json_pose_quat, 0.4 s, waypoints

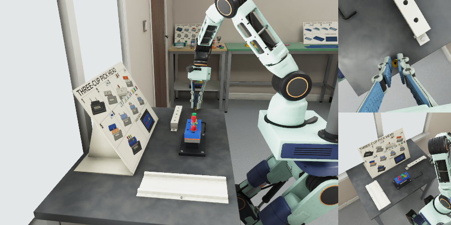R 364 -238 881, 9 23 -97, 93 -36 0, 14. Camera 389 923 1314, 9 -92 -38, -100 -8 -2
{"arm": {"position": [0.364, -0.238, 0.881], "rotation": [0.071, -0.818, -0.561, -0.104], "gripper": 0.014}}

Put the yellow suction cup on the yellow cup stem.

{"arm": {"position": [0.365, -0.236, 0.921], "gripper": 0.000}}
